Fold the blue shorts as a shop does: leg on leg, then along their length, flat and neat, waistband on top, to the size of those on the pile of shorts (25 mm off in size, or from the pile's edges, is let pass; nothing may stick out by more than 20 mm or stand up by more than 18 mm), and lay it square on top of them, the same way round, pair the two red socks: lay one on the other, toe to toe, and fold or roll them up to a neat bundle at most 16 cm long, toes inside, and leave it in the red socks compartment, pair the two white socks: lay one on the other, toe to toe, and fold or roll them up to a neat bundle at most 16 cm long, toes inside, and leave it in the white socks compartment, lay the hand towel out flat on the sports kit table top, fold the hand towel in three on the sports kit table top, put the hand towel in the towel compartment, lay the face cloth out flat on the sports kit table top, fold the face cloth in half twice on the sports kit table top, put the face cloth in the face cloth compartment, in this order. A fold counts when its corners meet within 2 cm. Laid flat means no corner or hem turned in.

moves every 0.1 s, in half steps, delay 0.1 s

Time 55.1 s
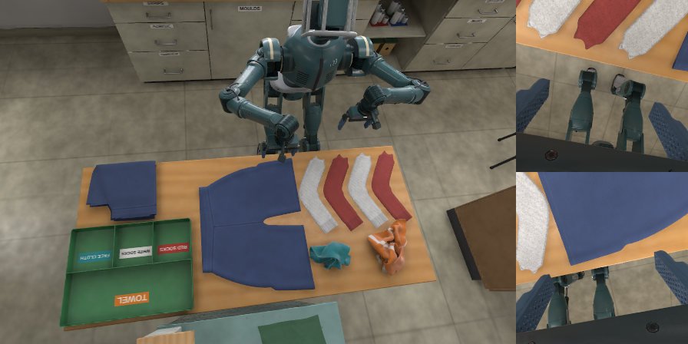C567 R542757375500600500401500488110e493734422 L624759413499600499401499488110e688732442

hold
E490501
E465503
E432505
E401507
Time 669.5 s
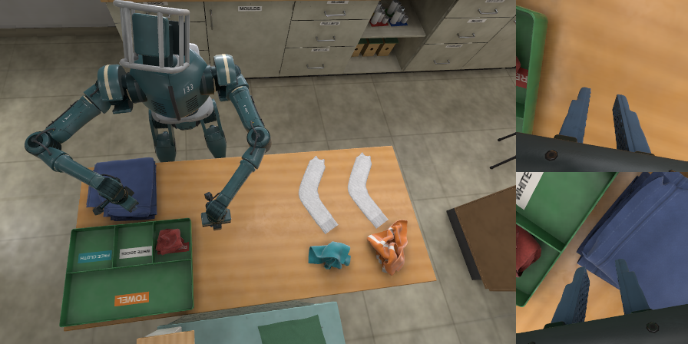C567 R396794329500600500415500553030e331739367 L483802314493600499598507519026e523734379

B499541511
B499540510
B499541511
B499540511
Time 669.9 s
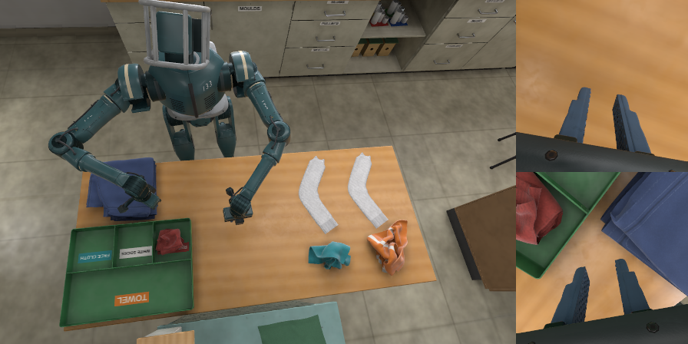C567 R417793332500600500414500551030e350739367 L504802319493600499597507522026e542734385

B499540511
B499539510
B499539510
B499538510
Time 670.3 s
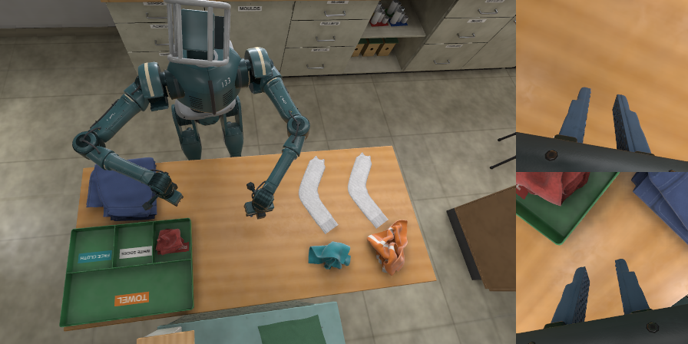C567 R437793335500600500412500548030e370739369 L525802326493600499596507526026e560734393

B499536510
B499535509
B499534509
B500532508
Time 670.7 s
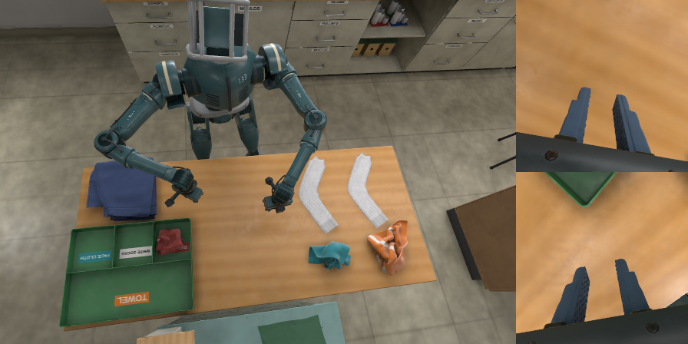C567 R456793339500600500411500545030e387739371 L543802332493600499596507528026e577734400

B500530508
B499527507
B499525507
B499523506
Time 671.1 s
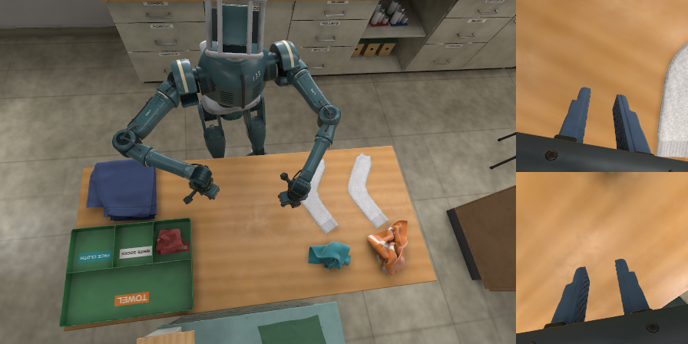C567 R471794343500600500410500543030e402739373 L559802337493600499595507531026e591734407

B500520505
B500517505
B500514504
B500512503
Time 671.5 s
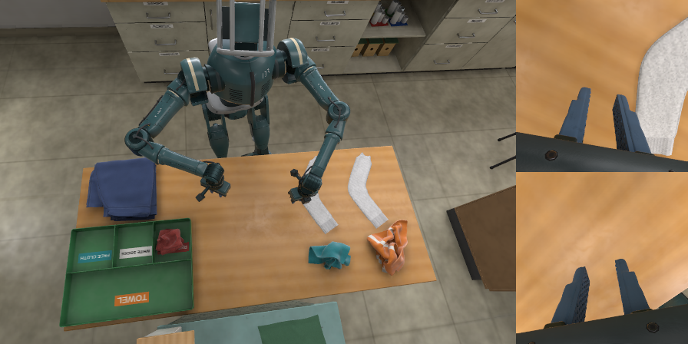C567 R482793345500600500409500542030e411739374 L569802342493600498594507532026e600734411

B500509502
B500506502
hold
B500502501
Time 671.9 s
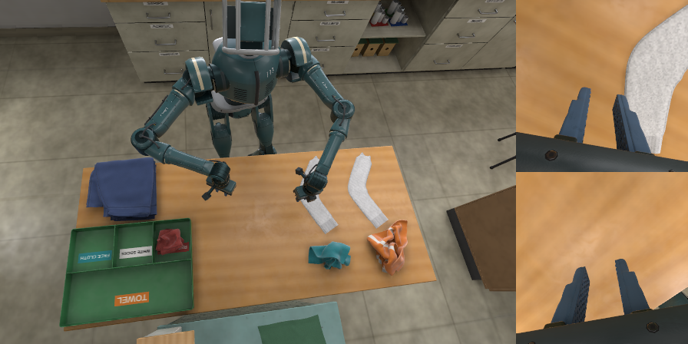C567 R486793346500600500409500541030e416739375 L574802343493600498594507533026e604734413

B502504503
B504509506
B506513510
B508517512
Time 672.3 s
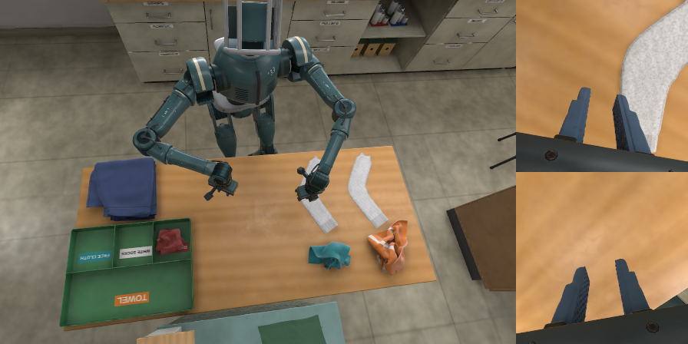C567 R489793346500600500408500540030e419739374 L577802344494600498594507534026e607734414

B510520515
B511524517
B512527520
B513530522
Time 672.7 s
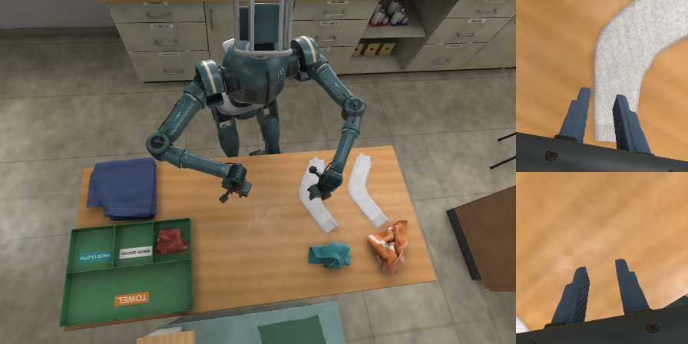C567 R504794345500600500407500536030e432739369 L591802346494600498592507538026e618734418

B514532524
B515534525
B516536527
B517538528
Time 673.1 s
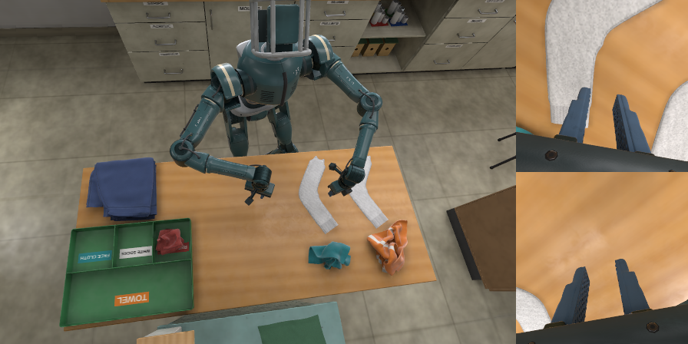C567 R527794344500600500404500530030e454739364 L615802352494600498590507544026e637734425

B518539529
B518540529
B518540529
B518540530
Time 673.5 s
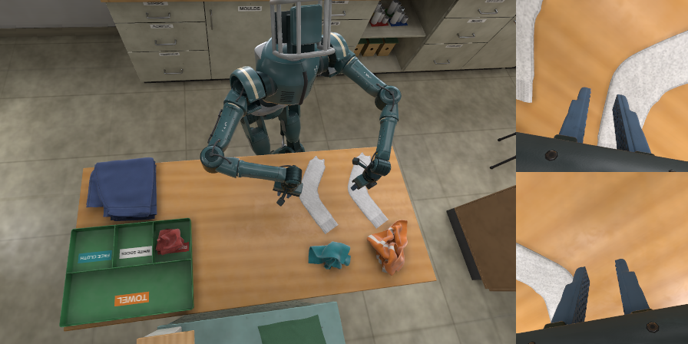C567 R556794345500600500402500521030e482739358 L643802360494600497586507551026e658734435

B517539530
B517538529
B517537527
B516535525
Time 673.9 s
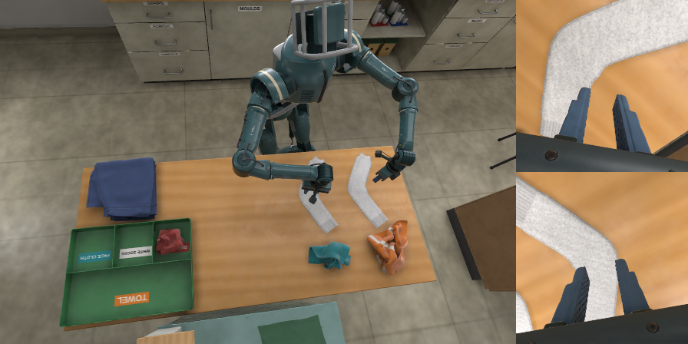C567 R585793349500600500401500513030e510739356 L670802372494600497581507559026e679734447

B515533524
B513530522
B512528521
B511525519
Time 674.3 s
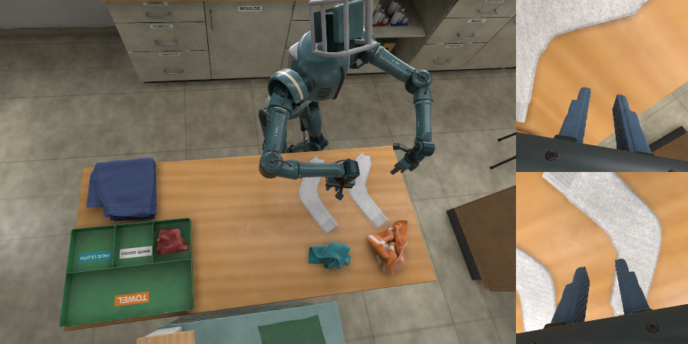C567 R609793354500600500400500506030e534739355 L692802383494600496576507564026e696734459

B510521516
B508517513
B507514510
B505510507
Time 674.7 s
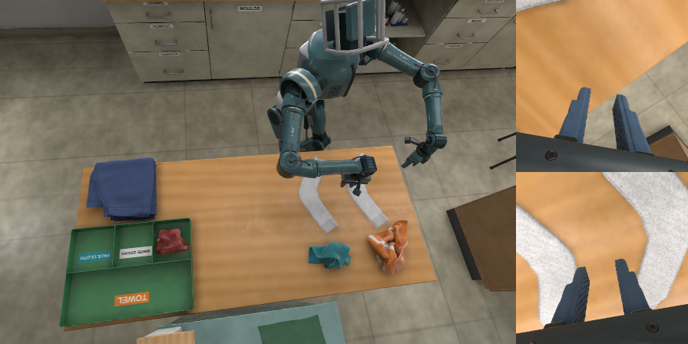C567 R625794358500600500400500501030e550739356 L707802391494600496573507568026e707734467

B503506505
hold
hold
hold
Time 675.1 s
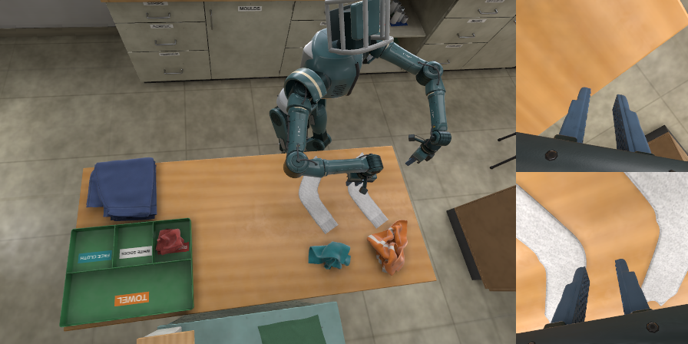C567 R631793360500600500400500499030e555739356 L711802394495600496572507569026e710734470

hold
hold
R521502490498496499494 L488500505500506500503
R544504480496490500500 L474502511501512498500
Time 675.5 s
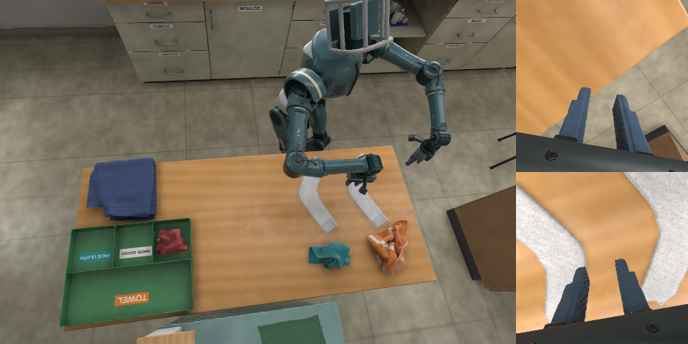C567 R631793360500600500400500499029e555739356 L711802394495600496572507569026e710734470

R567508471492484498500 L462504516502518496500
R577512465490482497500 L459504519502520496495
R580516463490482497500 L453506521502522496500
R580520463489480499500 L453508521502522496500
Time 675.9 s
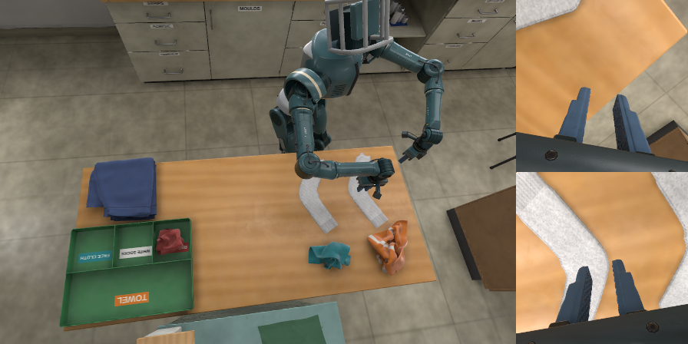C567 R645796353502600495401501488024e566740356 L703803397497600497581504559024e711733472

R574522466489480499500 L455514522504522497500
R568524468488480496500 L457516523504524497500
R564528468488480496500 L458518521504524497500
R563532465490480497500 L459518519501522498500
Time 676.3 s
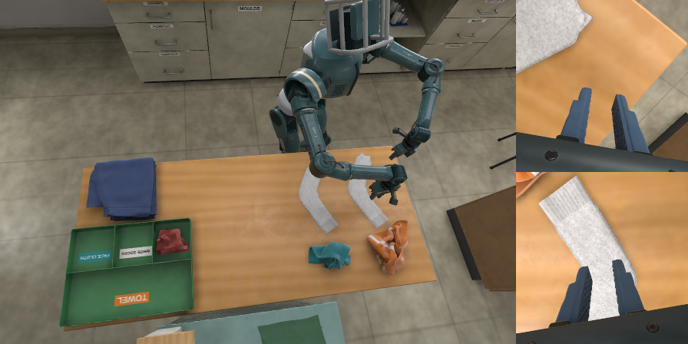C567 R660800346504599488404501473024e581742358 L694806402499600500590501544024e712732473

R565534466490482497500 L457522518501522498500
R563538470490482497500 L459526517501522498500
R560546468491482495500 L460534516501522498500
R553554467491484495500 L466540514500522500500
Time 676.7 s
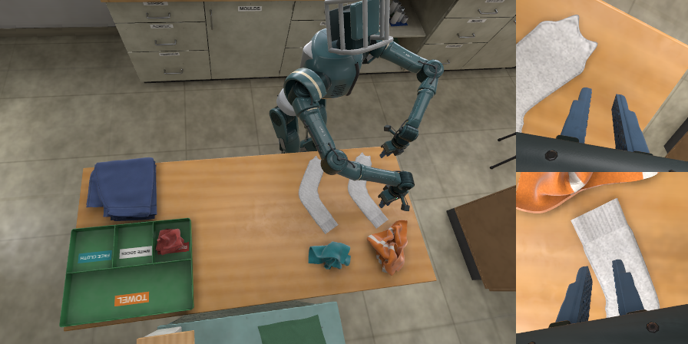C567 R673808339507598482408500460024e594745363 L685811406501600500596499529024e711734472

R545556469493488496500 L472544510500520500500
R539552477493490496500 L479542510500516500500
R530544482496490495500 L480536508502514501500
R521536486495492497500 L484528505500512500500
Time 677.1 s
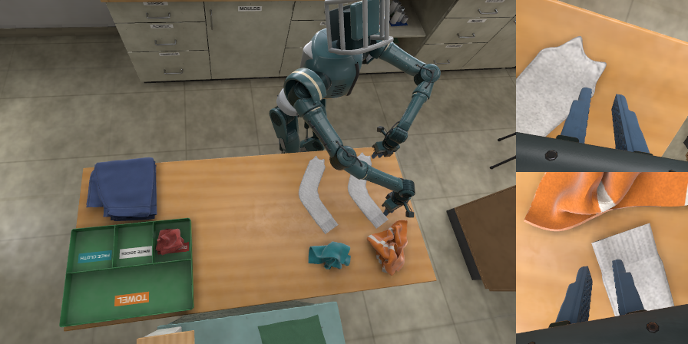C567 R682819334511597479412500452024e606750370 L679820408501600501599499516024e710738471

R512520490496496498500 L492516503
hold
L500500500
hold
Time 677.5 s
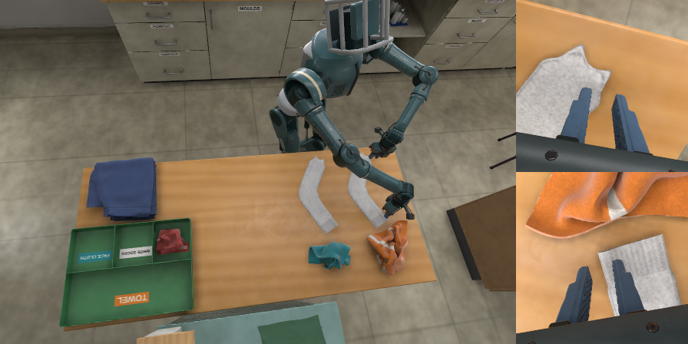C567 R684823332513597478414500450024e610753374 L678822408501600500599499512024e710740470

hold
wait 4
R503510495 L499512502
R503522490 L496524503
R506530489 L494530503502500501500
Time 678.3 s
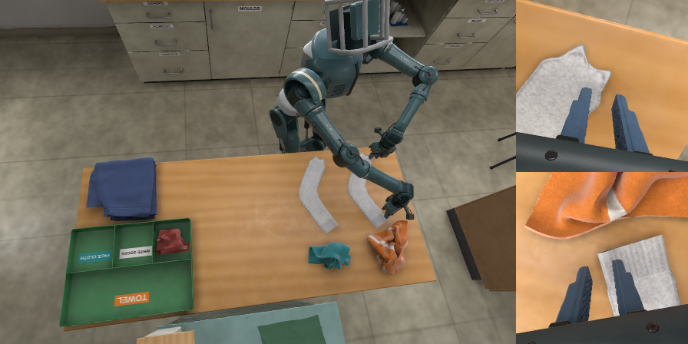C567 R684824332513597478413500450024e611753375 L677823408501600500599499512024e710741470

R506526489 L493526501
R503516495 L495516502
R501506498500500500500 L499506502
hold
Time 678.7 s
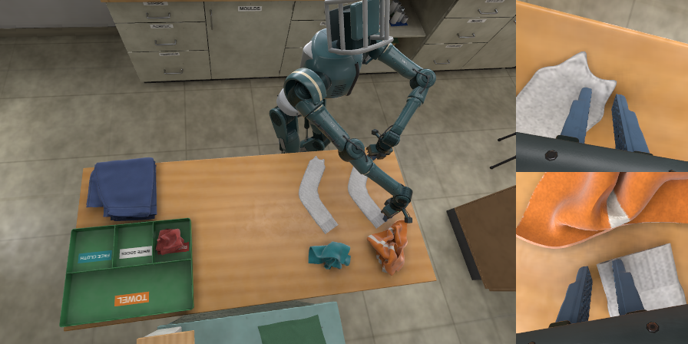C567 R685829330513597478413500450024e618755382 L676828409501600501599499512024e708744469

hold
hold
hold
R500502500 L500502500
R500504500 L500506500
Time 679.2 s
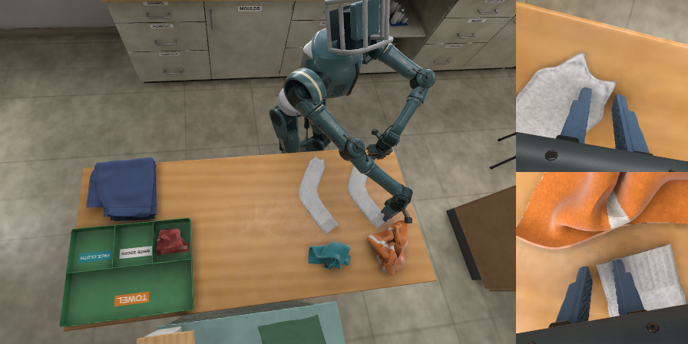C567 R685829330513597478413500450024e619755383 L676828409501600501599499512024e709744469

R499506502
hold
hold
hold
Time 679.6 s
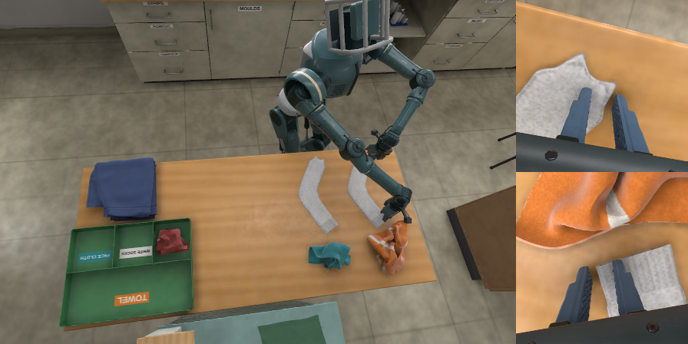C567 R685830330513597478413500450024e619756384 L676829409501600501599499512024e708744469

L500502500
R500502500 L500504500
R498504499 L500506500
hold
hold
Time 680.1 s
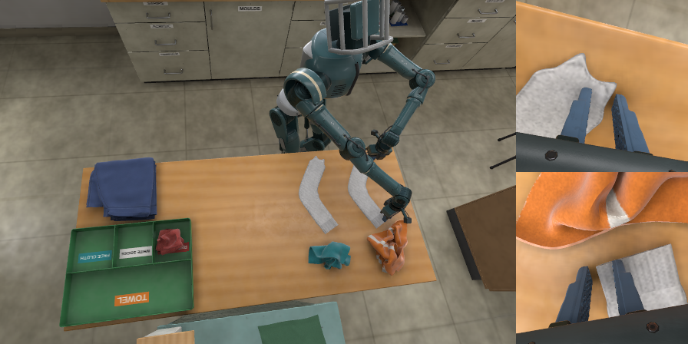C567 R685830330513597478413500450024e619756384 L676830409501600501599499512024e708745469

R500506500 L500506500
hold
R497508501
L500508500
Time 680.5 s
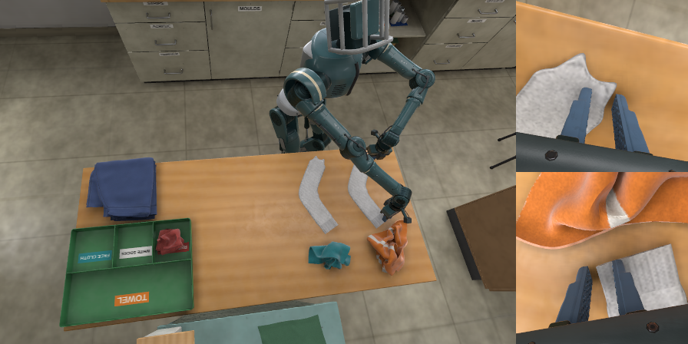C567 R685830330513597478414500450024e620756385 L676830409501600501599499512024e708745469

hold
hold
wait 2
R497508501502500501476 L500508500500500500476
hold
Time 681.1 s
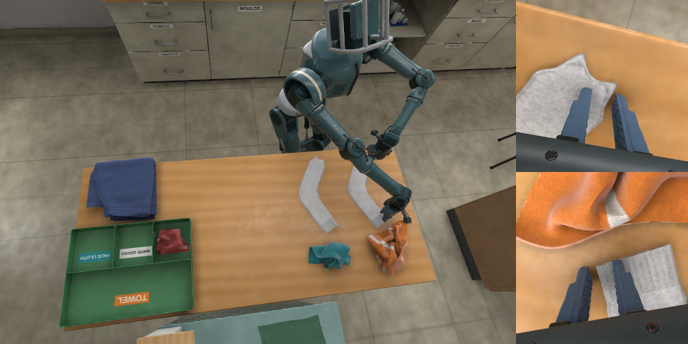C567 R685830330513597477414500450024e619756384 L676830409500600501599500512024e708745469

hold
hold
hold
R502510501
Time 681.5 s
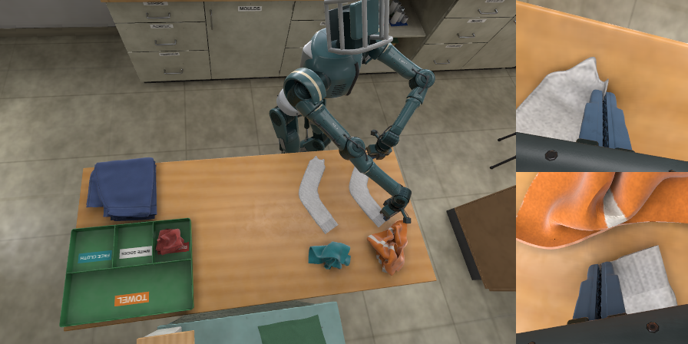C567 R684830330513597478413500450002e619756384 L676830409500600500599500512002e708745469

hold
hold
R501508503
hold
hold
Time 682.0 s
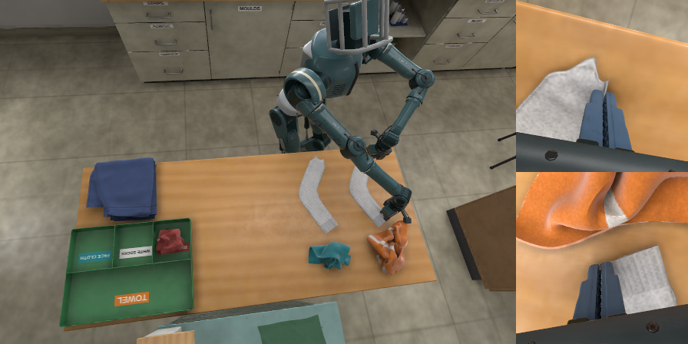C567 R684830330513597478413500450002e620756385 L676830409500600500599500512002e708745469

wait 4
R502490501 L505490503
R499470502 L507470504
R496444500 L504448502501498498500
R495428504 L499432502
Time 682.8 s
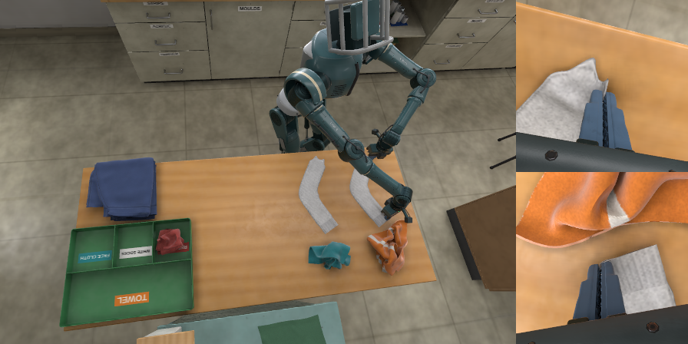C567 R685827330513597478413500450002e616755380 L677827409500600501599500512002e709743470

R497420505 L496424503
R495420504 L495420502
R495418504 L487418502
R498418508 L481418506
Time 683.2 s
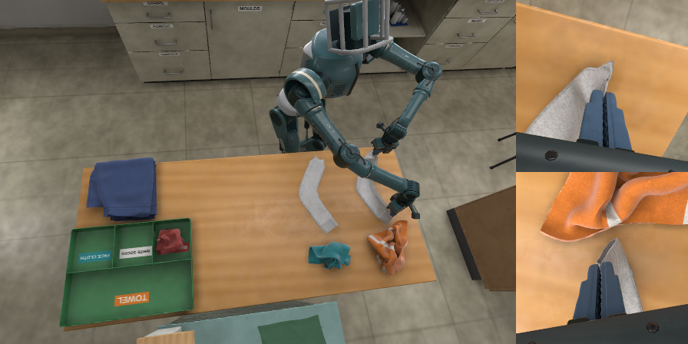C567 R684811331513597478414500450002e608747371 L676812410501600501599499513002e711735472

R502428510 L480426508
R501442512502498501500 L480438508
R495458513504494502500 L472452510502494501500
R487466516504486502500 L462462512502486501500
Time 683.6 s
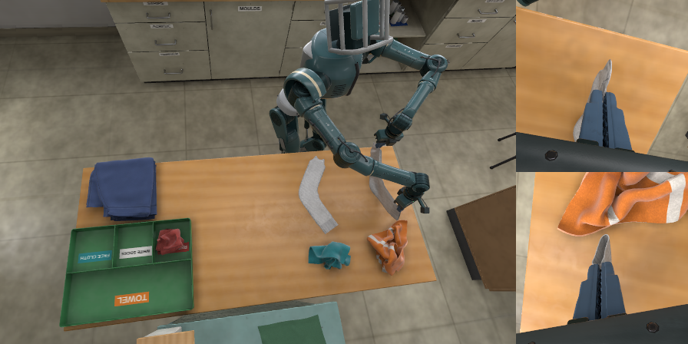C567 R684796333513597478414500449002e605739368 L672796411501600501599499513002e711727473

R481472519504482502500 L453468512501482498500
R475474523505482503500 L443472513500482500500e484472483
R468476526504484505500 L433476517500484500500
R463478528504482505500 L425480519500482500500
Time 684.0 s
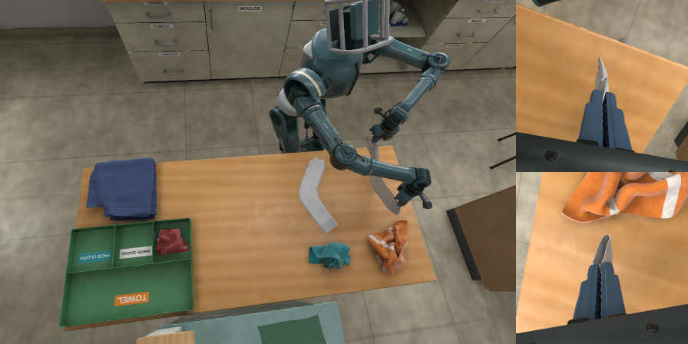C567 R680789337514598483420501440002e600736365 L663788414501600501597499524002e709721471

R461486527504484505500 L423484519500484500500
R462492525505486503500 L428488517500486500500
R468496522504488502500 L439494513502488501500
R476498517504490502500 L448498509502492501500
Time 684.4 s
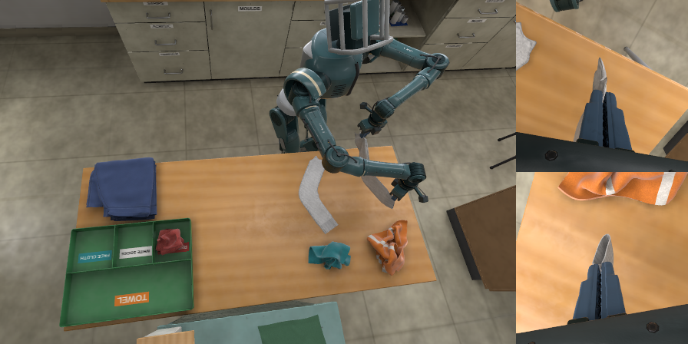C567 R672786343513598487427500431002e591735361 L647785418501600501594498535002e703718464

R488500510 L469500504500496500500
hold
hold
hold
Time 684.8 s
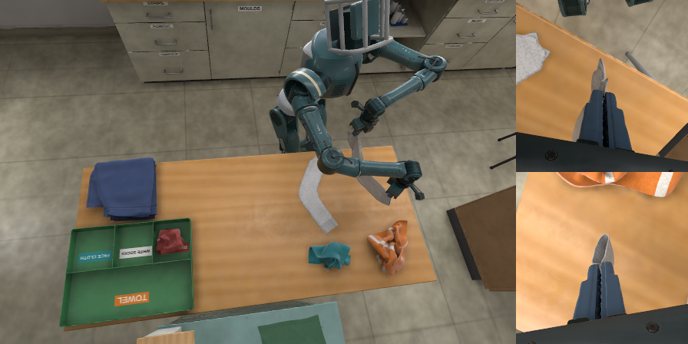C567 R668785345513599489430501428002e587735359 L640784419501600502592498539002e700717460

hold
hold
hold
hold
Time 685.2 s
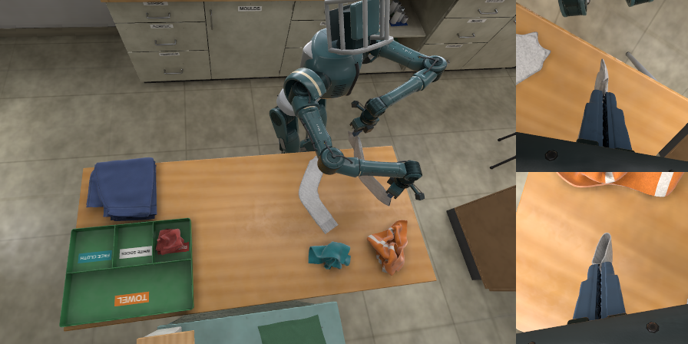C567 R669785345513599489430501428002e587735359 L640784419501600502592498539002e700717460

hold
hold
hold
hold
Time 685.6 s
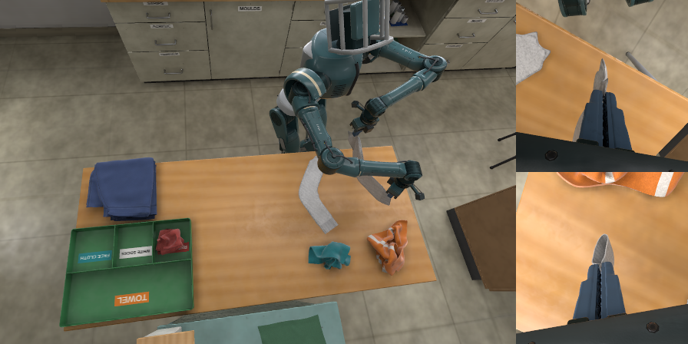C567 R669785345513599489430501428002e587735359 L640784419501600502592498539002e700717460

hold
hold
hold
hold
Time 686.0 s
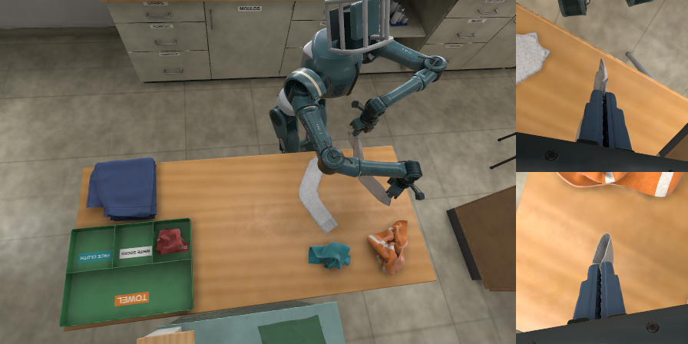C567 R669785345513599489430501428002e587735359 L640784419501600502592498539002e700717460

hold
hold
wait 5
B499497498
B497492494
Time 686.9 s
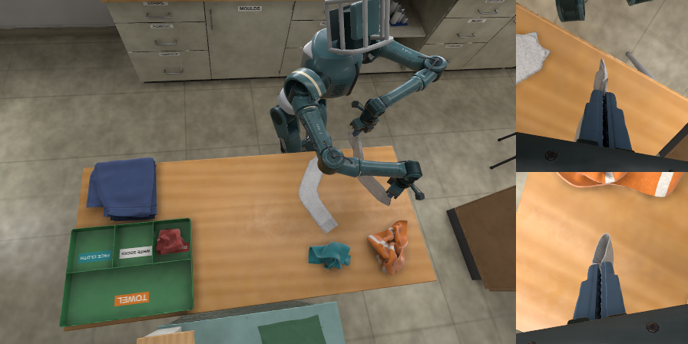C567 R669785345513599489430501428002e587735359 L640784419501600502592498539002e700717460

B494486489
B492481484
B490476479
B488472476
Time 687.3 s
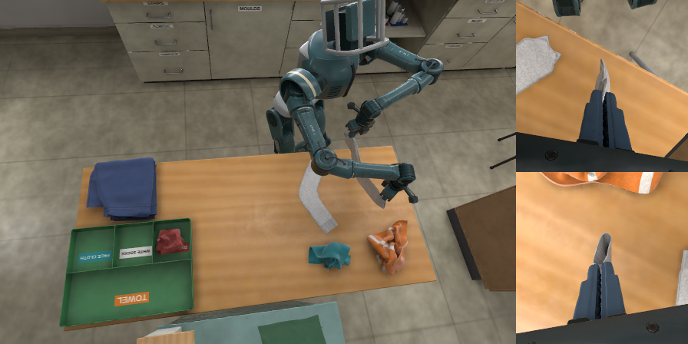C567 R659785341512599488428501430002e578735358 L633784416501600501593499536002e694717455

B487469474
B486466472
B485464470
B484463469
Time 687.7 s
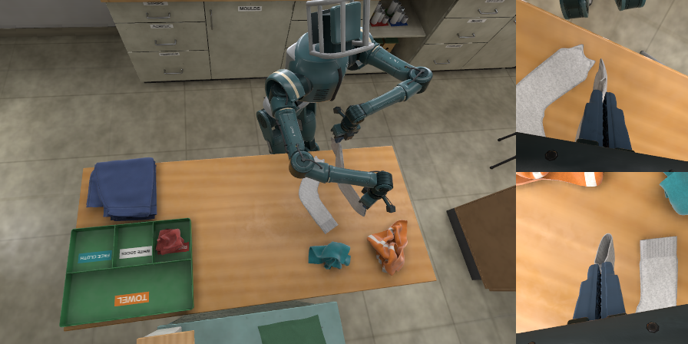C567 R635785331512599488423501436002e556735354 L615784408501600501596498529002e679717443

B484464469
R499500502 B485465470
B486468472
B487471475
